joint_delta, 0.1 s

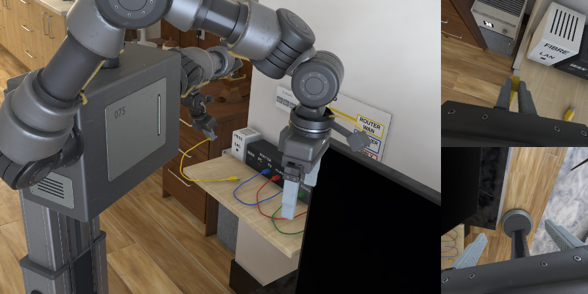R joints 148 -3 -144 92 -30 56 -172, 522 -76 1331, 0 0 -100, 0 -100 0, 110. L joints -24 82 -119 68 56 -24 -6, -104 825 903, 17 47 -87, 94 -33 0, 14. Torso joints 877. Base. Camera 700 -788 1781, -38 81 -46, 89 45 6

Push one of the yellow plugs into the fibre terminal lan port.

L537502520508470515448486
